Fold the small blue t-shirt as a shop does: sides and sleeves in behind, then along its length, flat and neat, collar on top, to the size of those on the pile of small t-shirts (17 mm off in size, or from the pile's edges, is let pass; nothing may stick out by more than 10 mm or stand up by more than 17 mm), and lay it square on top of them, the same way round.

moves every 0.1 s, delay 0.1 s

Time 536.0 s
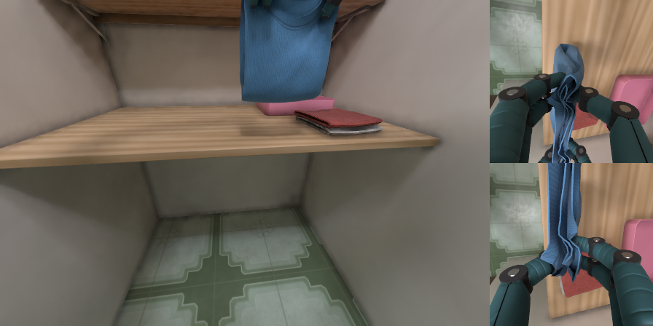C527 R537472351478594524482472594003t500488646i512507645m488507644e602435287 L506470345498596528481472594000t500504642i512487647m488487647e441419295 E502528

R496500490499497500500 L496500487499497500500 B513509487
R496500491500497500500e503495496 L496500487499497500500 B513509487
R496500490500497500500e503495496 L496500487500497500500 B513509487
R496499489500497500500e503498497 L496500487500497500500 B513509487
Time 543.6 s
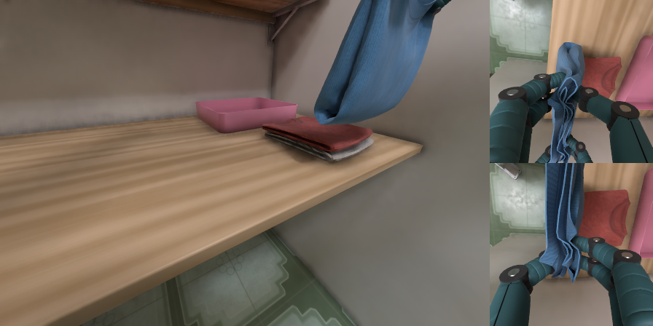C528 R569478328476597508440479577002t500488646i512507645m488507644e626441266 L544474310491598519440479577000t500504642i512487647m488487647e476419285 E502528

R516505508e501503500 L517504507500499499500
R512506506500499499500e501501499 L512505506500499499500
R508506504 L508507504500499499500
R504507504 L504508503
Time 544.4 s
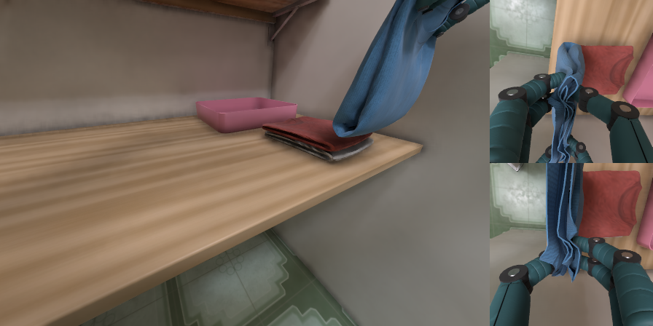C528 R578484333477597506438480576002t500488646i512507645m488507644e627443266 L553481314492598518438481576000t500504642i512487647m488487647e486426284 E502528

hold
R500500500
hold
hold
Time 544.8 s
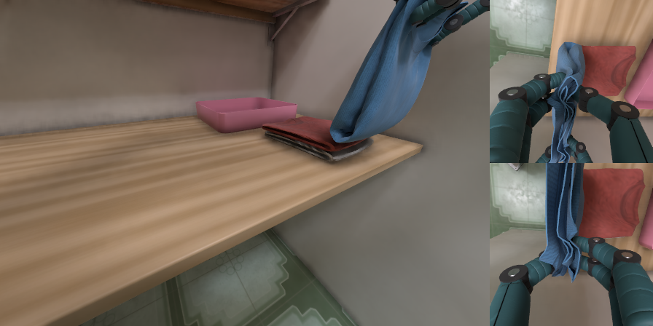C528 R578486333477597506438480576002t500488646i512507645m488507644e627444266 L553483315492598518438481576000t500504642i512487647m488487647e486426285 E502528

hold
hold
hold
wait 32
R502500499 L502501498
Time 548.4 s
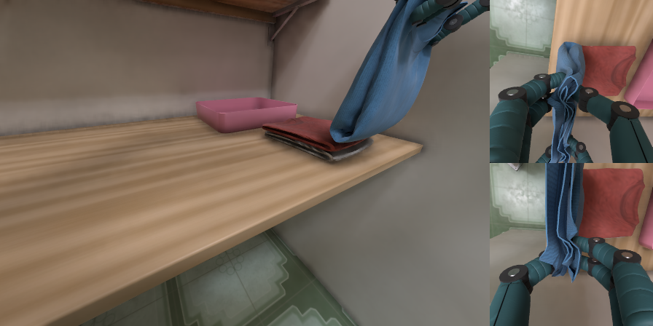C528 R578486334477597506439480576002t500488646i512507645m488507644e627444266 L553483315492598518438481576000t500504642i512487647m488487647e486426285 E502528

R504500498499499500500 L504501496
R505500498 L506501496499500499500
R506501498 L506501496
R506502498500500499500 L505502496
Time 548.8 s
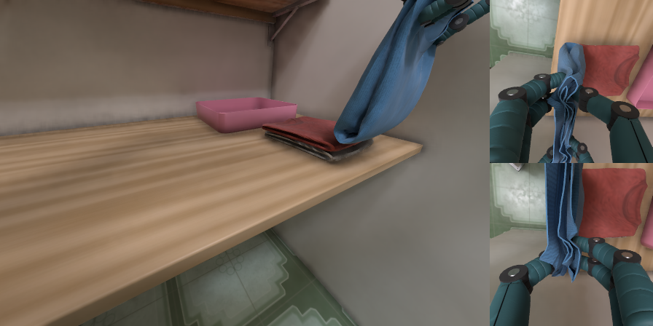C528 R579486333477597505438481576002t500488646i512507645m488507644e627444265 L555484313493598517438482576000t500504642i512487647m488487647e487427284 E502528

R505502498 L504502496
R505503499499500499500 L504502497
R505504499 L504503498
R503504500 L503504499499500499500
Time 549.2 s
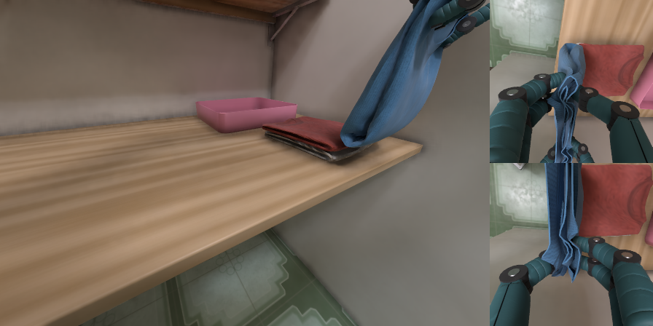C528 R581487332478597505438482576002t500488646i512507645m488507644e628444264 L557485312493598517438482576000t500504642i512487647m488487647e489428283 E502528

R501504500 L501505499
R500506501499500499500 L500505500
R501507502 L499506502499500500500
R501506503 L499506503499500499500
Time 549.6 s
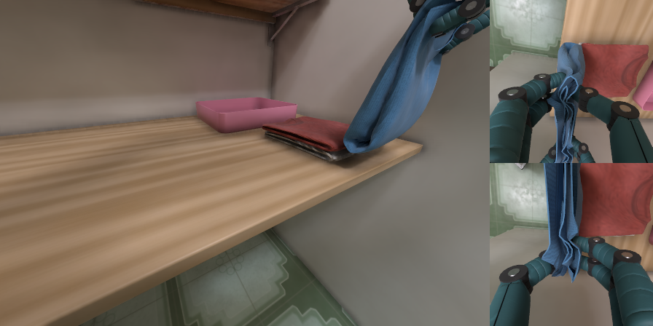C528 R582490332479598504438483576002t500488646i512507645m488507644e628445264 L557487312494598516438483576000t500504642i512487647m488487647e489429284 E502528

R500505504499500499500 L499505503499500499500
R497503505 L497503504
R495502506499500499500 L496502506499500499500
R494501508499500499500 L494501508
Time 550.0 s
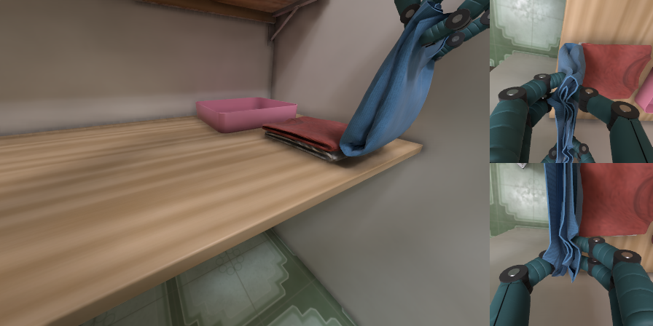C528 R581491334480598503438485577002t500488646i512507645m488507644e626446267 L557489314495599515438485577000t500504642i512487647m488487647e488430286 E502528

R493501509499500499500 L492501510498500499500
R492501510499500499500 L491501511
R491501510499500499500 L490501510499500499500
R491501510499500499500 L490501510499500499500
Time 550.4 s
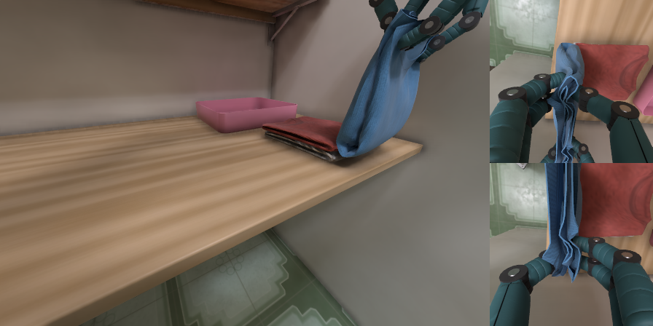C528 R578492338481598501437487577002t500488646i512507645m488507644e623446271 L554489318496599513438487577000t500504642i512487647m488487647e485431287 E502528

R492502511 L490502510
R492503512 L490502511
R493503511499500499500 L491502511
R496501507 L495501507
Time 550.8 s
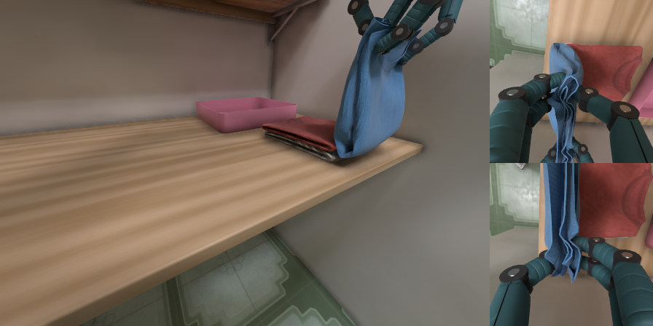C528 R574493343481598500437488577002t500488646i512507645m488507644e619447276 L549490322497599512437488577000t500504642i512487647m488487647e481431290 E502528

L498500503
hold
hold
hold
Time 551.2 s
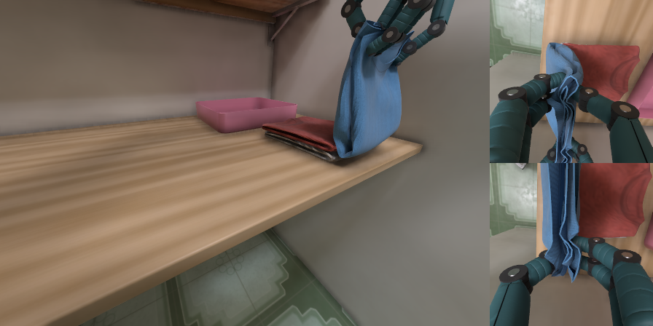C528 R574493344482598499437489577002t500488646i512507645m488507644e617447278 L548490324497599512437488577000t500504642i512487647m488487647e480432291 E502528

R498500502 L498500502499500499500
R496500505 L496500504
R494500507 L494500507
R493500507 L493500509
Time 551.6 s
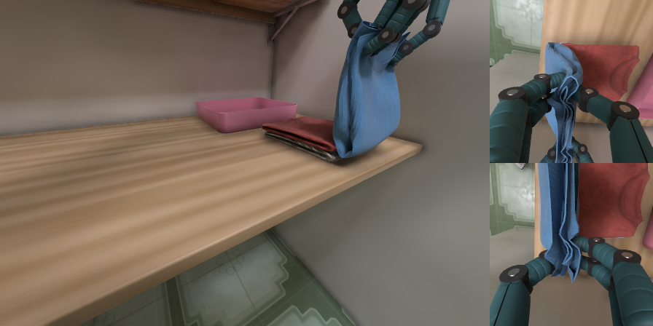C528 R572493345482598499437489577002t500488646i512507645m488507644e615448280 L547490325498599512437489577000t500504642i512487647m488487647e479432292 E502528

R493500508e492497506 L493500509
R492500509 L493500509
R492500509 L492501511
R492501509 L491501512
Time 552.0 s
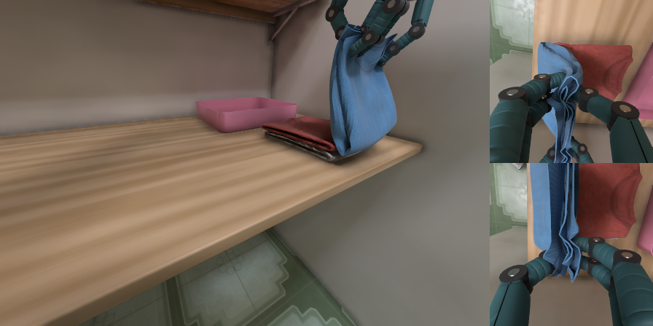C528 R569493349482598499437489577002t500488646i512507645m488507644e611447283 L544490330497599512437489577000t500504642i512487647m488487647e477433293 E502528

R491502510 L491502511
R491503509 L491502510
R492504508 L492504509
R493504507 L493505509
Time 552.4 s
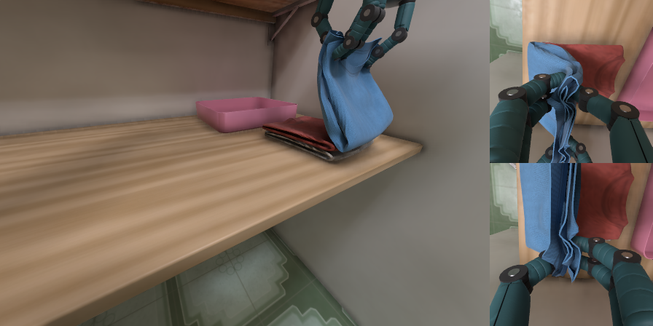C528 R565494353482598499437489577002t500488646i512507645m488507644e608448286 L540491334498599512437489577000t500504642i512487647m488487647e475434294 E502528

R494505507 L494505508
R495505507 L495504508
R497504507 L496504507
R497503505 L497504505
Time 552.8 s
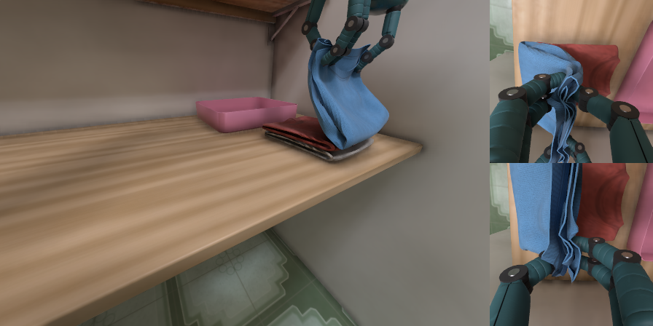C528 R563496356482598499437489577002t500488646i512507645m488507644e604449288 L538493337498599511437490577000t500504642i512487647m488487647e474435295 E502528

L498503503
hold
R500500500
hold
hold
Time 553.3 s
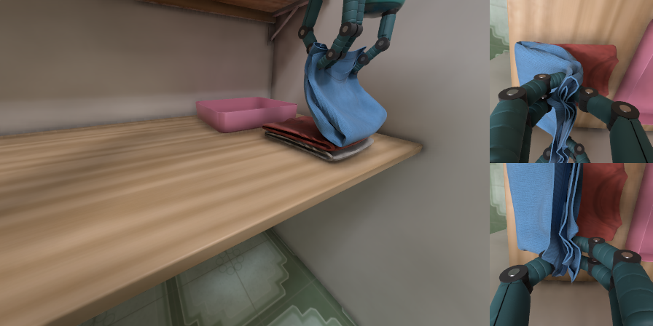C528 R562496357482598499437489577002t500488646i512507645m488507644e603449289 L537494339498599512437489577000t500504642i512487647m488487647e474436296 E502528

R498501503 L497502502
R496503506 L495504505
R494505508 L494507507
R494507508 L494507507
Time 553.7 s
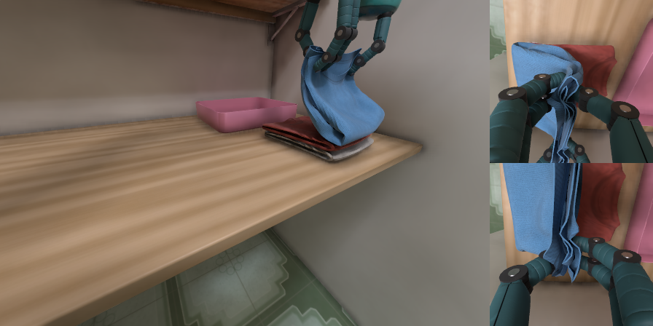C528 R561497358482598499437489577002t500488646i512507645m488507644e601450290 L536496340497599512437489577000t500504642i512487647m488487647e473437296 E502528

R494508508 L493509508
R494509509 L492510509
R493510509 L492511510
R493510509 L492511511
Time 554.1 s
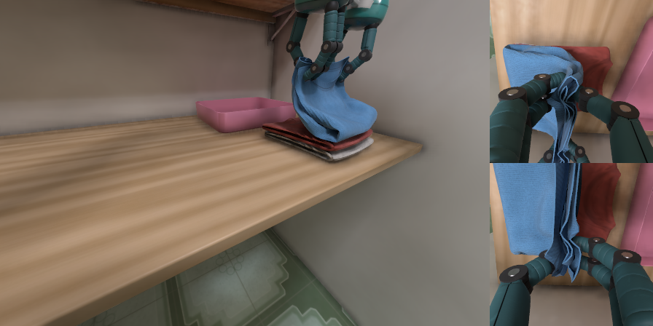C528 R558501362482598499437489577002t500488646i512508645m488507644e597452293 L533500344498599511437490577000t500504642i512487647m488487647e471439297 E502528

R493511509 L493512509
R493512508 L494513508
R495512506 L494513507
R496512505 L495514506
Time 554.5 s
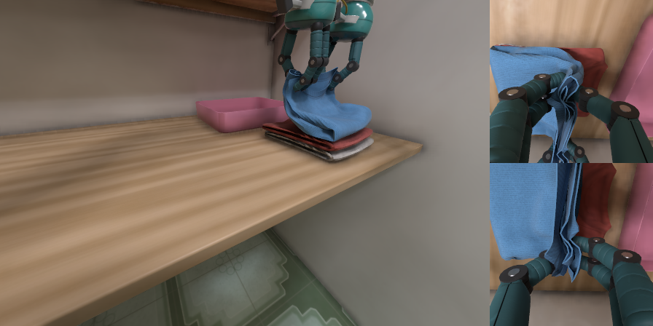C528 R555506366482598499437489577002t500488646i512508645m488507644e591454296 L530505348498599512437489577000t500504642i512487647m488487647e470442299 E502528

R496511506 L496513505
R496511506 L497512504
R497510505 L497510503
R497509504 L498509503
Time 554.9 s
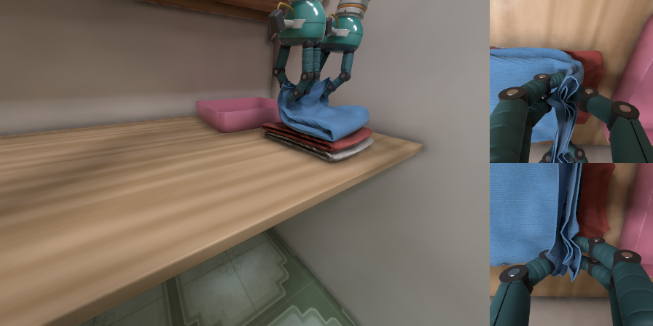C528 R553511368482598499437489577002t500488646i512508645m488507644e588457297 L528511350498599511437490577000t500504642i512487647m488487647e469446300 E502528

R498505502
L500502500
hold
hold
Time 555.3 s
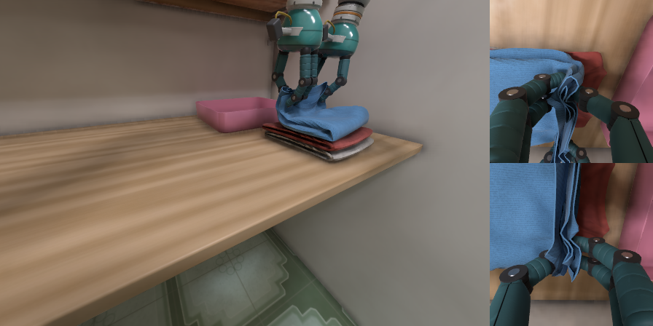C528 R553513369482598499437489577002t500488646i512508645m488507644e586459298 L528512350498599512437489577000t500504642i512487647m488487647e469447300 E502528

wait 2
R500502500 L499502501
R499504501 L498504501
R498505502 L498505502
R498505502501500501500 L498506502501500501500
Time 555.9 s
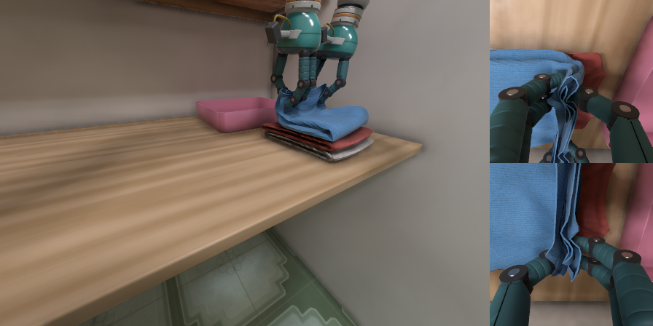C528 R552514369482598499437489577002t500488646i512508645m488507644e586459298 L527514351498599512437489577000t500504642i512487647m488487647e469448300 E502528

R498507502 L497508502
R499508502 L497509502
R499508502501500500500e499501500 L498508502501500501500
R500507502e501500499 L498508502
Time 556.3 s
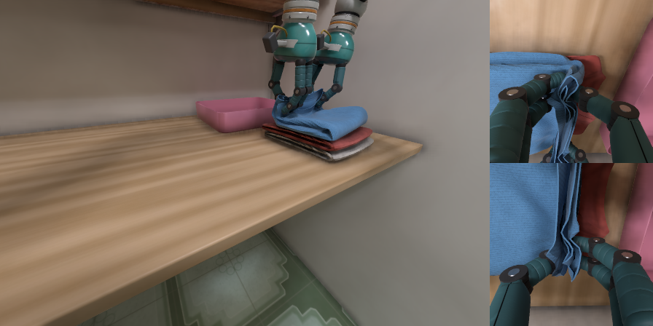C528 R551517370481598500437488577002t500488646i512508645m488507644e585461298 L526517352496599513438488577000t500504642i512487647m488487647e469449301 E502528

R500506501501500501500 L499507502
R499507501 L498507502
L499503501501500500500
L499502500
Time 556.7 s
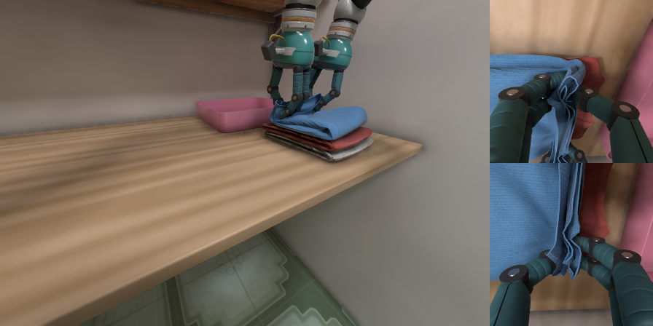C528 R551519370480598502437486577002t500488646i512508645m488507644e585461298 L526520353496599514438487577000t500504642i512487647m488487647e469451301 E502528

hold
hold
Lt500509503
Lt500511502
Lt500515505i500514494
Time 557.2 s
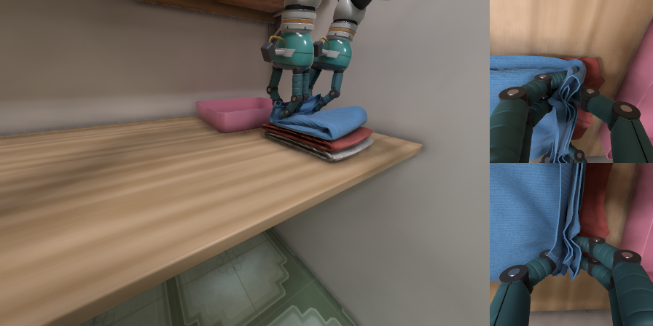C528 R551520370480598502437486577002t500488646i512508645m488507644e585462298 L526520352496599514438486577002t500512645i512493645m488493645e468451301 E502528

Lt500515503
Lt500516503
Lt500516502
Lt500516501
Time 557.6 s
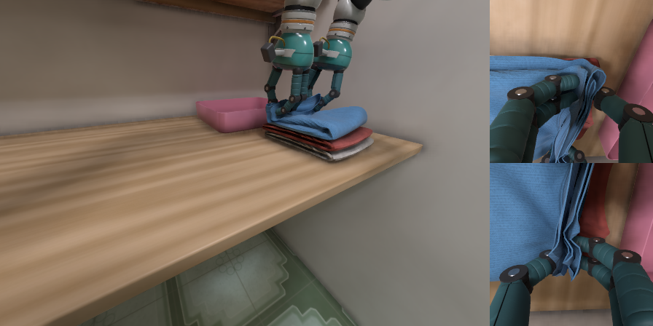C528 R551520370480598502437486577002t500488646i512508645m488507644e585462298 L526520352496599514438486577012t500531649i512501641m488501641e468451301 E502528

Lt500516500
Lt500516500
Lt500516499
Lt500516498
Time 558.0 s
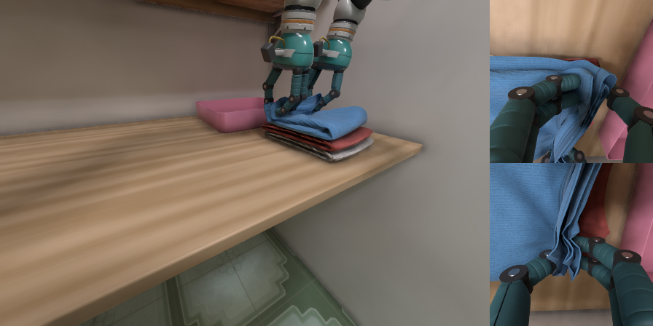C528 R551519370480598502437486577002t500488646i512508645m488507645e585462298 L526520352496599514438486577029t500547649i512502641m488502641e468451301 E502528

Lt500514498
Lt500510498
Lt500507499
Lt500506499
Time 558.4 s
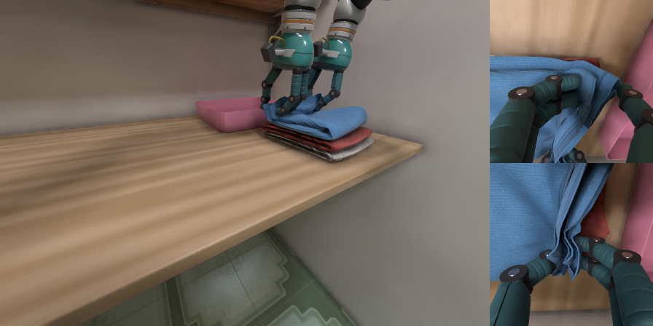C528 R551519370480598502437486577002t500488646i512508645m488507645e585462298 L526520352496599514438486577044t500563647i512502641m488502641e468451301 E502528

Ri500508501m500508502
Ri500507501m500507501 Lt500505499
Ri500512504m500512504 Lt500505499
Ri500512503m500512503 Lt500505499
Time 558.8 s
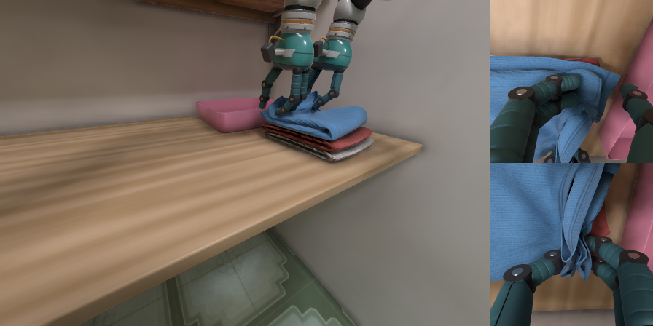C528 R551520370480598502437486577003t500496643i512517647m488516647e585462298 L526520352496599514438486577050t500569646i512502641m488502641e468451301 E502528

Ri500513503m500512503 Lt500505499
Ri500513502m500513502 Lt500504499
Ri500513501m500513501
Ri500513501m500513501
